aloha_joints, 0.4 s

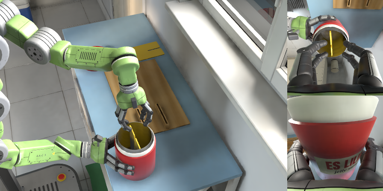R joints -21 -14 -16 82 -103 -59 -119, 431 -244 86, 93 -36 -11, -37 -93 0, 126, tips 18 -80 143, 18 75 145, -18 74 146, -18 -79 143. L joints -47 21 35 49 145 118 4, 457 -226 232, 6 -16 -98, 100 -5 7, 40, tips 18 28 147, 18 -28 146, -18 -28 147, -18 28 147. Torso joints 831. Base. Camera 213 -939 1169, 25 64 -73, 93 -37 -1
[-0.813, 0.373, 0.608, 0.847, 2.523, 2.051, 0.077, 0.32, 0.018, 0.028, 0.147, 0.018, -0.028, 0.146, -0.018, -0.028, 0.147, -0.018, 0.028, 0.147, -0.372, -0.244, -0.274, 1.426, -1.792, -1.022, -2.070, 1.00, 0.018, -0.080, 0.143, 0.018, 0.075, 0.145, -0.018, 0.074, 0.146, -0.018, -0.079, 0.143, 0.831, 0.000, 0.000, 0.000]

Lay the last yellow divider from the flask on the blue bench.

[-0.828, 0.489, 0.530, 0.756, 2.587, 2.029, 0.098, 0.32, 0.018, 0.028, 0.147, 0.018, -0.028, 0.146, -0.018, -0.028, 0.147, -0.018, 0.029, 0.147, -0.370, -0.245, -0.274, 1.426, -1.796, -1.020, -2.069, 0.98, 0.019, -0.055, 0.150, 0.018, 0.036, 0.151, -0.018, 0.031, 0.152, -0.018, -0.033, 0.151, 0.831, 0.000, 0.000, 0.000]
